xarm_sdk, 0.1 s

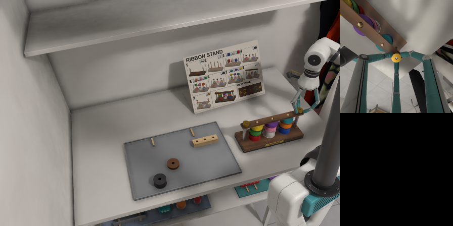R 406 -413 148, 0 0 -100, -2 -100 0, 24, tips 0 -18 199, 17 9 199, -15 9 199. Base. Camera -201 530 1133, 65 -31 -70, -49 -87 -7
arm.set_servo_cartesian([405.6, -412.6, 147.6, 179.8, 0.1, -1.4])
arm.set_gripper_position(116)
arm.move_thumb(0.0, -18.1, 198.9)
arm.move_index(16.7, 9.3, 198.8)
arm.move_middle(-15.0, 9.5, 199.1)
base.move(0.0, 0.0, 0.0)

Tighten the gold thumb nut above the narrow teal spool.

arm.set_servo_cartesian([406.0, -412.8, 148.2, 179.8, 0.2, -36.4])
arm.set_gripper_position(44)
arm.move_thumb(0.0, -9.7, 196.4)
arm.move_index(4.8, 4.2, 194.8)
arm.move_middle(-4.0, -0.5, 195.1)
